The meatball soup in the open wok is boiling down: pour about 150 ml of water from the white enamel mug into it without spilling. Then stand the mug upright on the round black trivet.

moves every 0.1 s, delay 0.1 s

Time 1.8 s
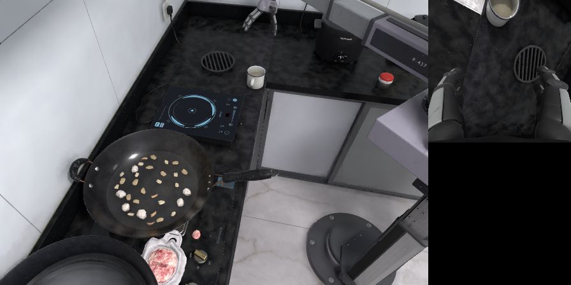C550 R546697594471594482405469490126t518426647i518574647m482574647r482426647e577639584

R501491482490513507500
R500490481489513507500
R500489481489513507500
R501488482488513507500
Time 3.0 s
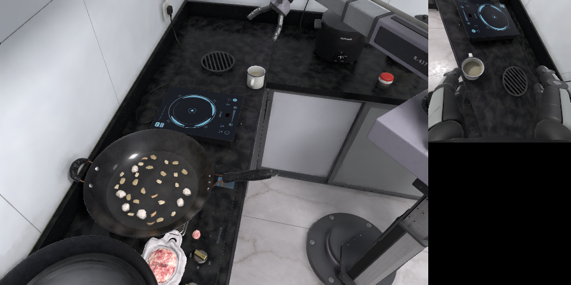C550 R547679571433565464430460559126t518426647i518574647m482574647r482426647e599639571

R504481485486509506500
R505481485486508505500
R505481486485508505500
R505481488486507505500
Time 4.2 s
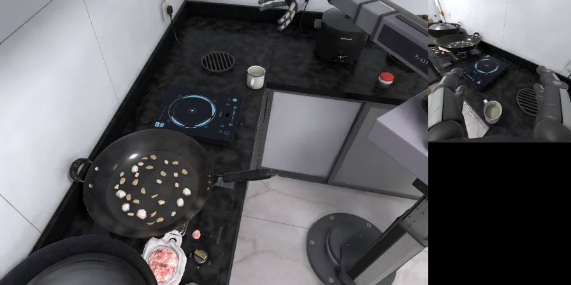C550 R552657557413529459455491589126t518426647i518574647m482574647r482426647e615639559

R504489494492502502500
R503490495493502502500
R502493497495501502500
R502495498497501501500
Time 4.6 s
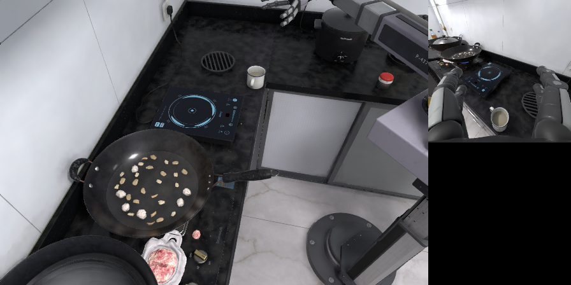C550 R553653555411523459458499591126t518426647i518574647m482574647r482426647e617639557

R501496498498501501500
hold
R500499500
hold
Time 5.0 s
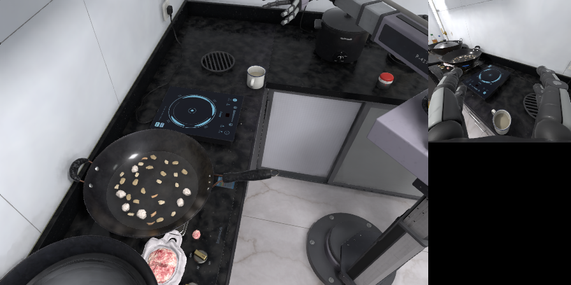C550 R553652554411521460459500591126t518426647i518574647m482574647r482426647e618639556

hold
hold
R500501500
R500505500e500505500
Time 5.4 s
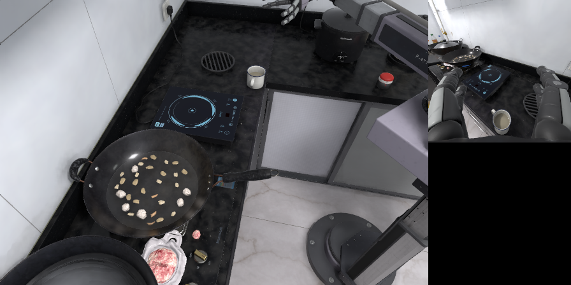C550 R553652554411521460459500591126t518426647i518574647m482574647r482426647e618639556

R500510500e500511500
R500516500e500516500
R500520500e500520500
R500524500e499522500
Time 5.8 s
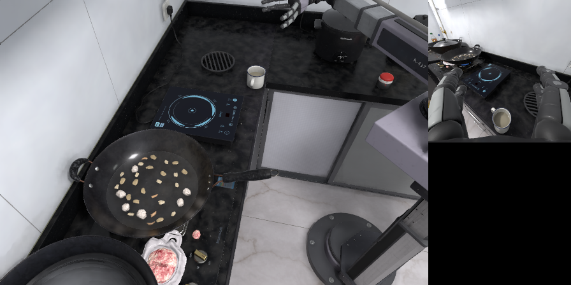C550 R554658554411521460459500591126t518426647i518574647m482574647r482426647e618645556

R500528500e499523500
R500530500e499523500
R500527500e499523500
R500525500e499523500
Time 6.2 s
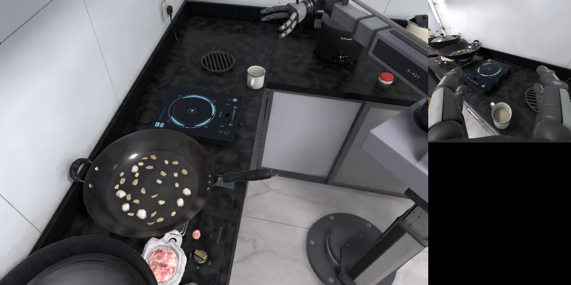C550 R553669554411523460459500591126t518426647i518574647m482574647r482426647e618655556

R500525500e500523500
R500525500e500523500
R500526500e499523500
R500526500e499523500
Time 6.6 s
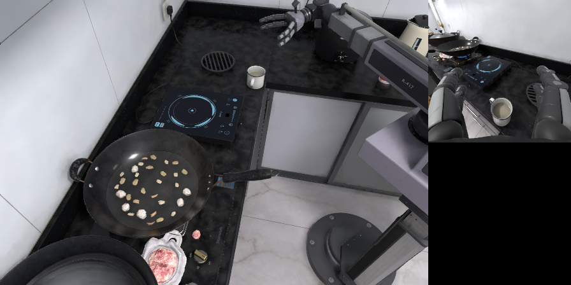C550 R554679554411523460459500591126t518426647i518574647m482574647r482426647e618665556

R500526500e499523500
R500525500e500523500
R500525500e500523500
R500525500e500522500
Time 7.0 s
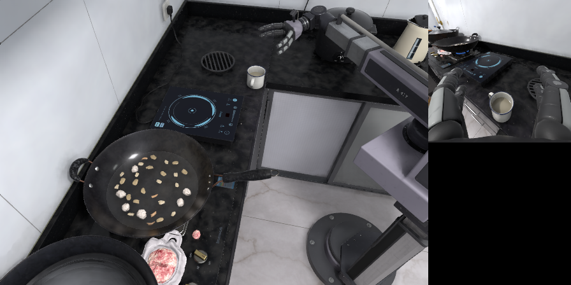C550 R553689554411522460459500591126t518426647i518574647m482574647r482426647e618675556

R500526500e500523500
R500526500e500523500
R500525500e500523500
R500526500e500523500
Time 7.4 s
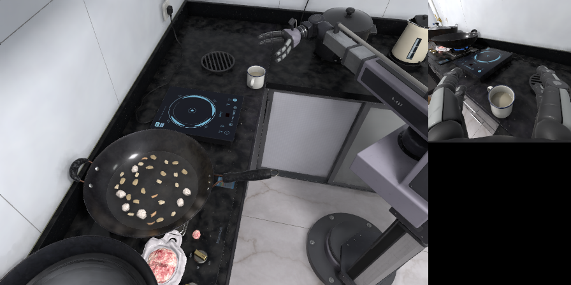C550 R553699554411522460459500591126t518426647i518574647m482574647r482426647e618685556

R500525500e500523500
R500524500e500523501
R500520500e500523501
R500516500e500519501
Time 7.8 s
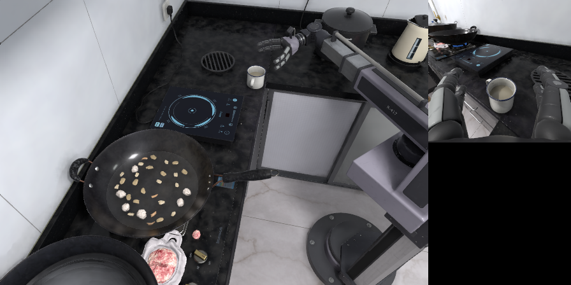C550 R553708554411521460459500591126t518426647i518574647m482574647r482426647e618695556

R500510500e500511501
hold
hold
hold
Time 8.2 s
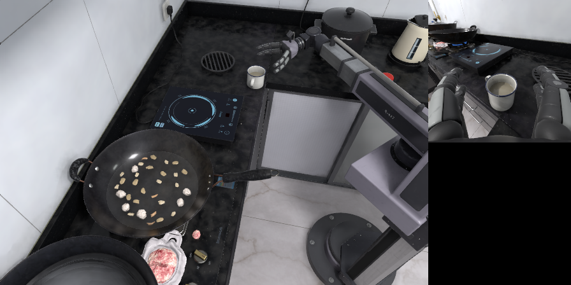C550 R553710554411521460459500591126t518426647i518574647m482574647r482426647e618698556

R500502500
R500508500e500508500
R500516500e500516500
R500523500e499521500
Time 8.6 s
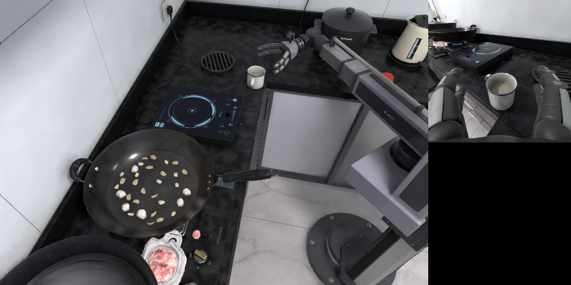C550 R553714554411521460459500591126t518426647i518574647m482574647r482426647e618701556

R500529500e499523500
R500529500e499523500
R500527500e499523500
R500525500e500523500
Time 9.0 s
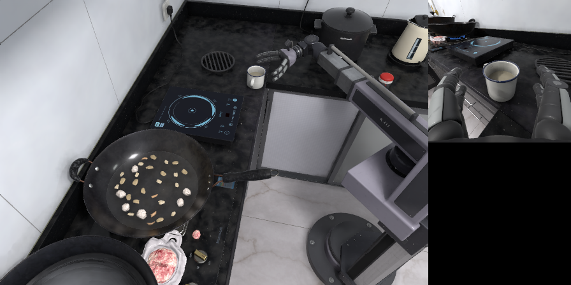C550 R554725554411523460459500591126t518426647i518574647m482574647r482426647e618711556

R500524500e500522500
R500523500e500523501
R500518500e500522501
R500510500e500513501
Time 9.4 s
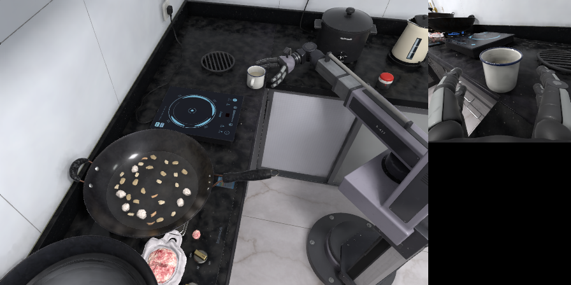C550 R553734554411521460459500591126t518426647i518574647m482574647r482426647e618721556

hold
hold
hold
hold
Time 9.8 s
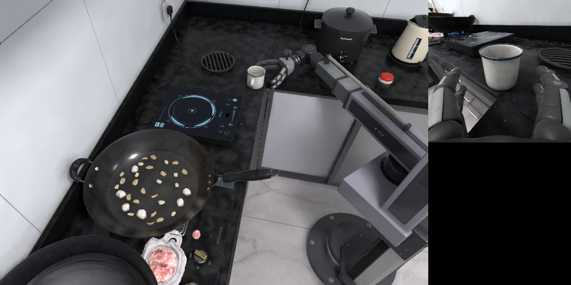C550 R553734554411521460459500591126t518426647i518574647m482574647r482426647e618721556

R499500499t500501501i500499501m500499501r500501501
R497500499t500508503i500489504m500489504r500511504
R494500498t500502500i500498500m500498500r500502500
R492500497t500504501i500493502m500493502r500507502
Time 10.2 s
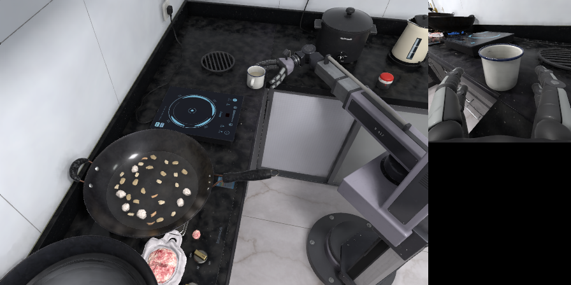C550 R552734554411521460459500591120t518431649i518568649m482568649r482432649e617721556

R491500496t500515503i500476504m500476504r500524504
R490500496t500501499i500500498m500500498r500500498
R488500495t500498497i500505496m500505496r500495496
R487500495t500496498i500507498m500507498r500493498
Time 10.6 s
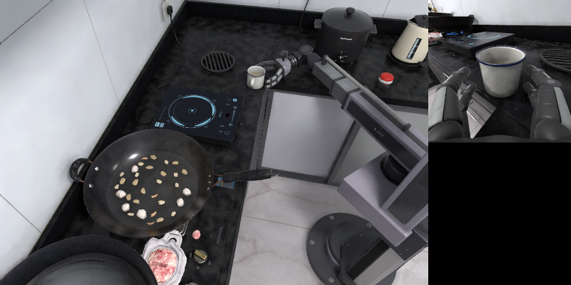C550 R548734552411521460459500591111t518435648i518562649m482562649r482438649e613721554

R487500495t500516502i500479502m500479502r500521502
R488500496t500503499i500499499m500499499r500501499
R489500496t500508499i500494500m500494500r500506500
R491500496t500512499i500487499m500487499r500513499
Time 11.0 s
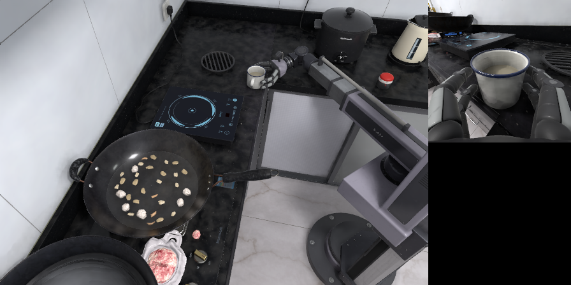C550 R543734550411521460459500591098t518442648i518556649m482556649r482444649e609721553

R494500497t500498500i500503499m500503499r500497499
R497500499t500492499i500509498m500509498r500491498
Rm500513497
R499500500t500507499i500497498m500497498r500503498
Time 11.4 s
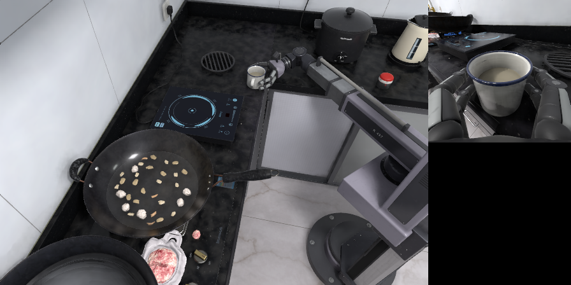C550 R541734549411521460459500591102t518440647i518559648m482559648r482441648e607721552

Rt500515500i500492499m500491499r500508499
Rt500516499i500490499m500489499r500510499
Rt500508500i500489500m500488500r500511500
Rt500502500i500490500m500494500r500510500
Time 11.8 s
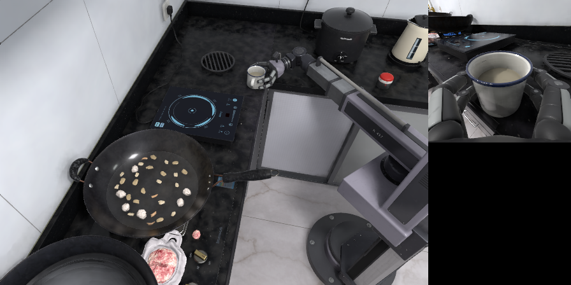C550 R541734549411521460459500591077t518455647i518548647m482548646r482452647e607721552

Rt500489500i500495500m500499500r500505500
Rt500499500i500491500m500490500r500509500
Rt500517499i500469495m500468496r500531495
Rt500535494i500451485m500450486r500550485
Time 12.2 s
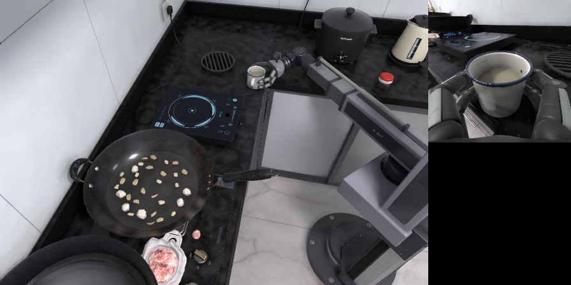C550 R541734550411521460459500591072t518454647i518543647m482545646r482454647e607721552

Rt500535492i500448480m500446481r500556480
hold
Rt500533492
hold
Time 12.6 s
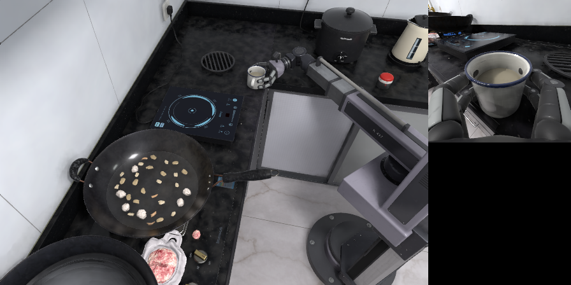C550 R541734549411521460459500591070t519456647i518542647m482544646r482455646e607721552

hold
R501497500
R501491500e501492501
R500481500e500484501
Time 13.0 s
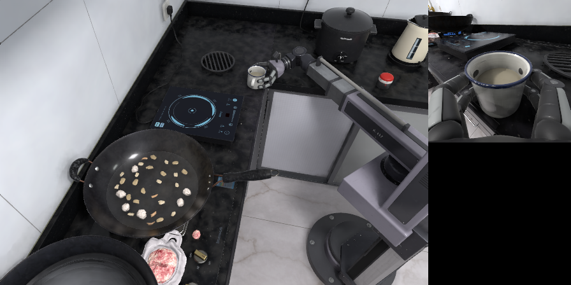C550 R541733549411521460459500591070t518456646i518542647m482544646r482455646e607720552

R500474500e500478501
R500471500e500476502
R501473500e500477501
R500477500e500477501
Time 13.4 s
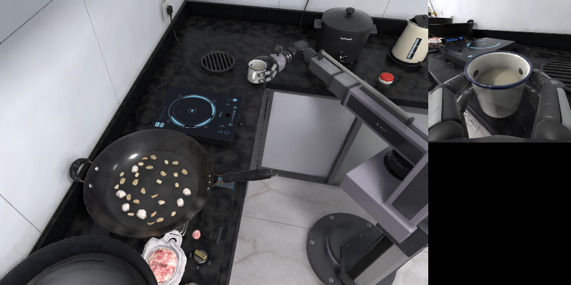C550 R541723549411520460459500591070t518456646i518542647m482544646r482455646e607710552

R500486500e499486501
Re499495501
hold
hold
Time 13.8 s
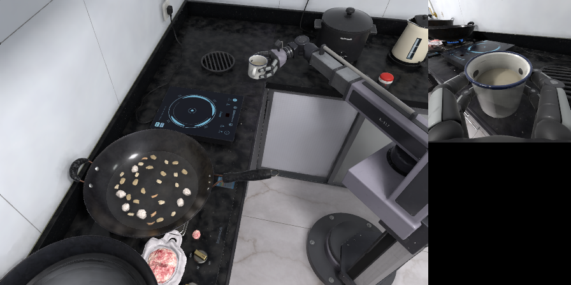C550 R541719549411521460459500591070t518456646i518542647m482544646r482455646e607706552

hold
hold
R500496500
R500491500e500492501
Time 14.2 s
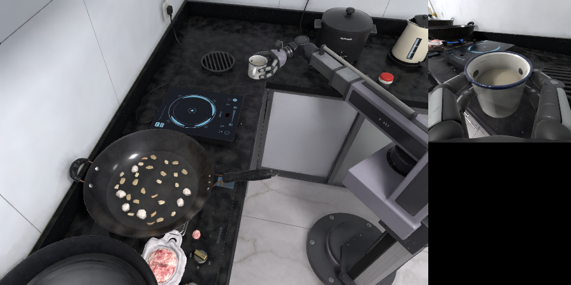C550 R541719549411521460459500591070t518456646i518542647m482544646r482455646e607706552

R500484500e500485501
R501478500e500480501
R501472500e500477501
R500468500e501477501
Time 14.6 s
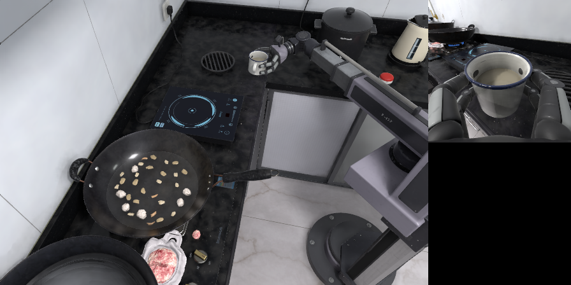C550 R541710549411520460459500591070t518456646i518542647m482544646r482455646e607698552

R500471500e500477501
R500473500e500477501
R500474500e500477501
R500473500e500477501
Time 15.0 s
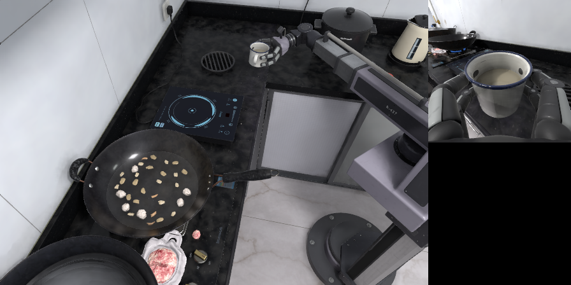C550 R541700549411519460459500591070t518456646i518542647m482544646r482455646e607688552

R500474500e500477501
R500473500e500477501
R500475500e500477501
R500474500e500477501
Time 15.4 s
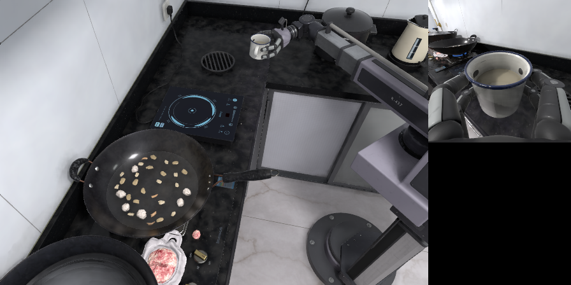C550 R541690550411519460459500591070t518456646i518542647m482544646r482455646e607678552

R501474500e500477501
R501476500e500477500
R500482499e499478500
R500489499e499488500
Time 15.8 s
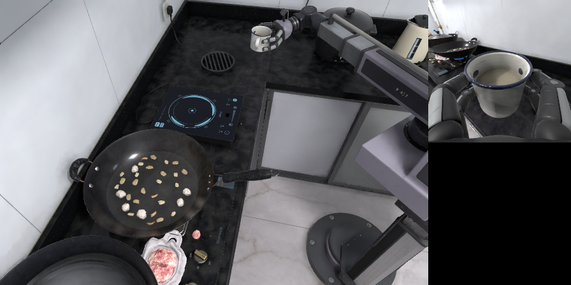C550 R541681549411521460459500591070t518456646i518542647m482544646r482455646e607668552

R500496500e500497501
Re500502501
hold
hold
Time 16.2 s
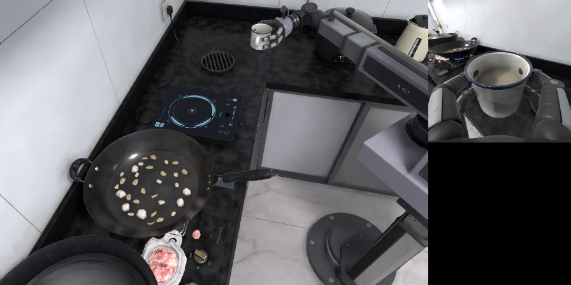C550 R541680549411521460459500591070t518456646i518542647m482544646r482455646e607667552

R499500499
R498500498500499500500
R496500497
R494500496500499500500
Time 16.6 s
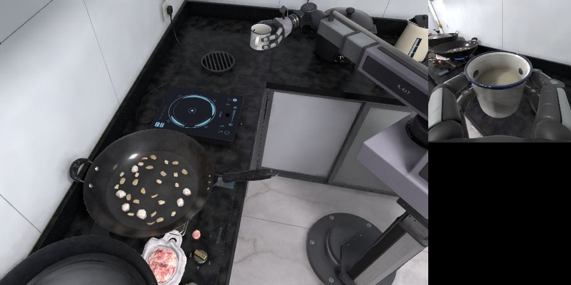C550 R540680549411521459458500591070t518456646i518542647m482544646r482455646e606667552

R491500494500499500500
R489500493500498500500
R486500491500498500500
R485500489500498500500
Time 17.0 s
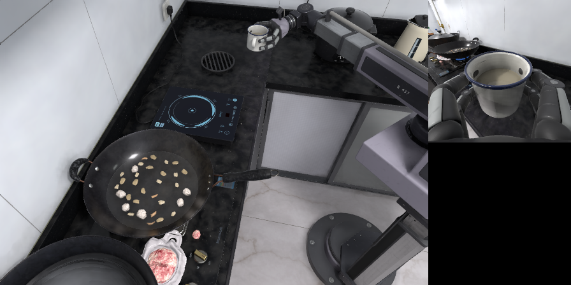C550 R535680546412521457456500590070t518456646i518542647m482544646r482455646e602667551

R484500488500497500500
R482500487500497500500
R481500485500497500500
R480500483500496500500
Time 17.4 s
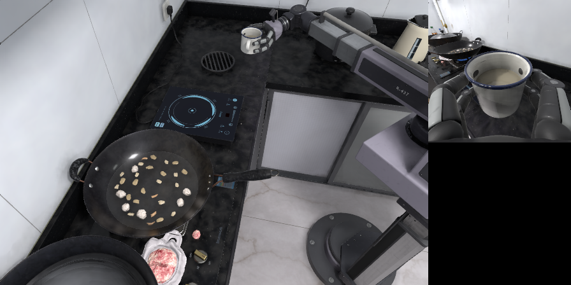C550 R528680540414521453452500588070t518456646i518542647m482544646r482455646e594667548

R478500481500496500500
R477501480500496500500
R476501478500496500500
R475500477500496500500
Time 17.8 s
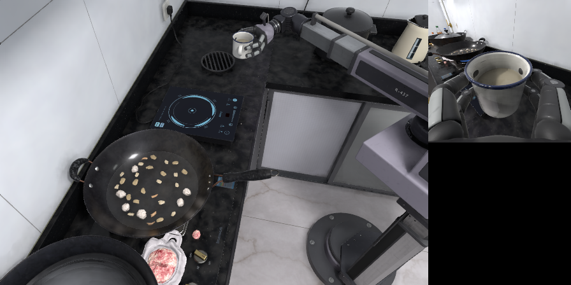C550 R518680532417522448447500585070t518456646i518542647m482544646r482455646e584667543

R473500476499496500500
R472500474499495500500
R472500472500495500500
R472501470500495500500
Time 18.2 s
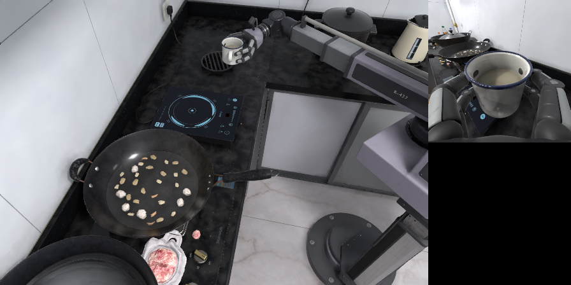C550 R507680521421522443442500581070t518456646i518542647m482544646r482455646e572667537

R472500467500495500500
R472500467500495500500
R473500466500494500500
R473500465500494500500
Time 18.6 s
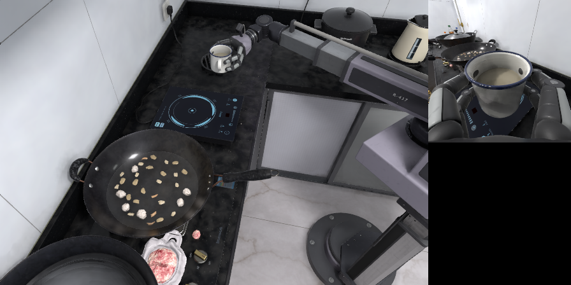C550 R495680507426522437435500576070t518456646i518542647m482544646r482455646e559667529

R474500464500495500500
R475500462500495500500
R475500460500494500500
R476500460500494500500
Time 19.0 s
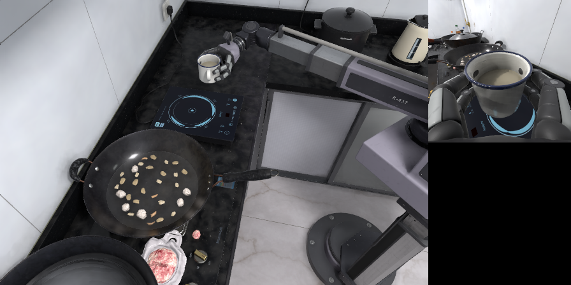C550 R484681491431523431429500571070t518456646i518542647m482544646r482455646e546667518

R478500460500495500500
R479500459500495500500
R478500458500494500500
R478500456500494500500
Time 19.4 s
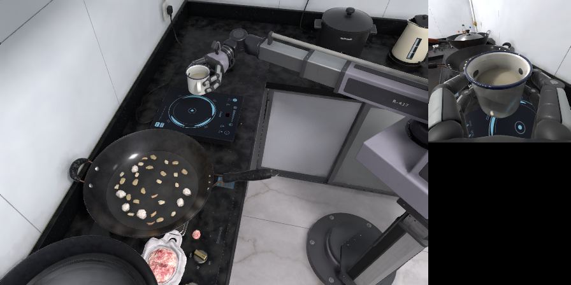C550 R474681473437523426424500565070t518456646i518542647m482544646r482455646e535667506

R479501455500494500500
R482501455500495500500
R483501455500495500500
R485500457500495500500
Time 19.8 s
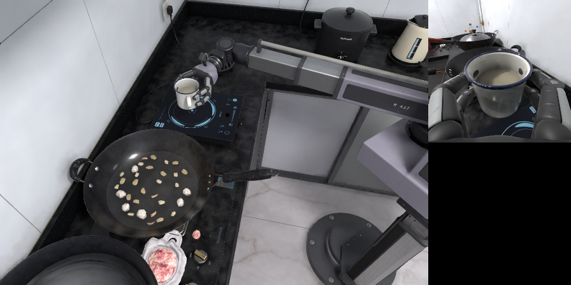C550 R466681454443523421419500559069t518456646i518542647m482544646r482455646e524667492

R485500458500495500500
R486501459500495500500
R487501460500495500500
R489500461500495500500
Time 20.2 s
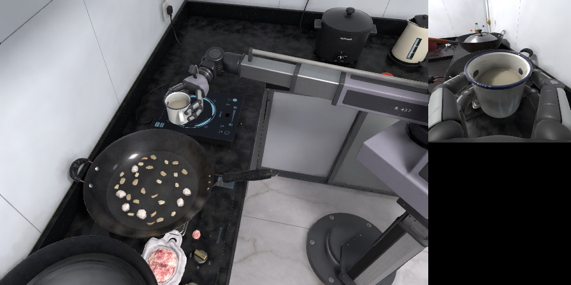C550 R460682436449524417415500553069t518456646i518542647m482544646r482455646e515667479

R491500462500495500500
R492500462500495500500
R493500463500496500500
R493499464500496500500
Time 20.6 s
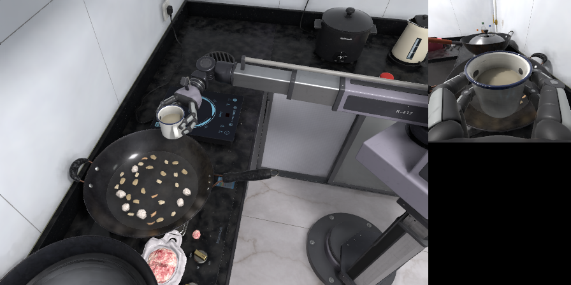C550 R457682420455524414412500547069t518456646i518542647m482544646r482455646e509667467

R495499466500496500500
R496500467500496500500
R496500469500497500500
R496500471500497500500
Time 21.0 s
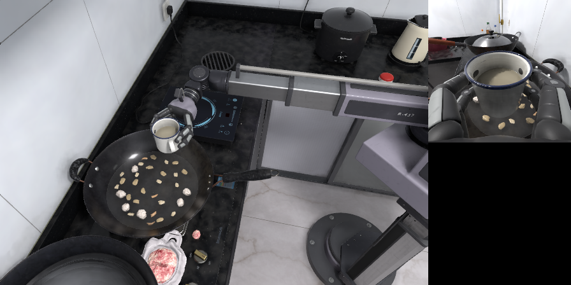C550 R455682406459524412409500542069t518456646i518542647m482544646r482455646e504667456

R497500474500497500500
R498501477500498499500
R499502480500498498500
R500503482500498496500
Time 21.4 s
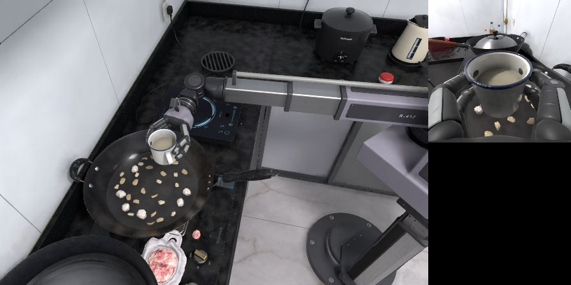C550 R453682396463525411408502539069t518456646i518542647m482544646r482455646e501667447

R501505487500498495500
R502505490501499494500
R502506493501499493500
R502507495501499493500
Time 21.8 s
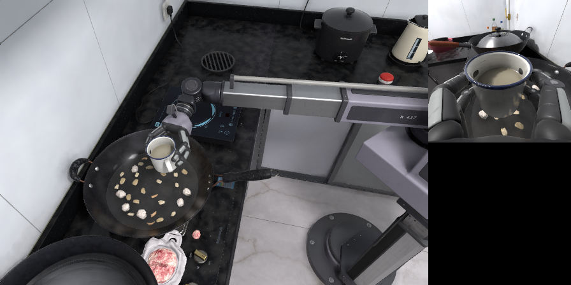C550 R454684391467529410408509537069t518456646i518542647m482544646r482455646e499667444

R502507499501500492500
R502507500501500491500
R502507501501500491500
R502507500501500491500
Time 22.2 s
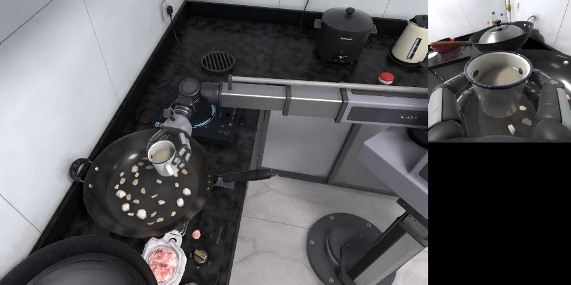C550 R455688391471534410409520537069t518456646i518542647m482544646r482455646e497667443

R502507501501500490500
R502507501501500491500
R502507501501500491500
R502507500501500491500
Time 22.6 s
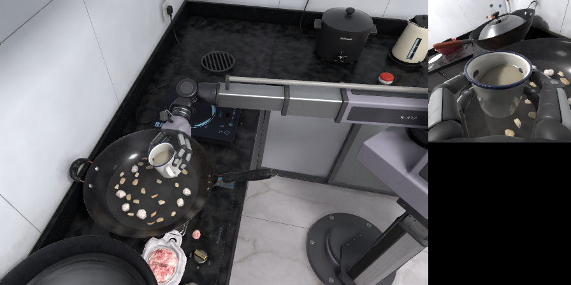C550 R456691391476539411413532537069t518456646i518542647m482544646r482455646e496667443

R502506500501500491500t500538490i500445477m500442477r500559477
R501505500501500492500
R501505500501500493500
R501504500501500494500
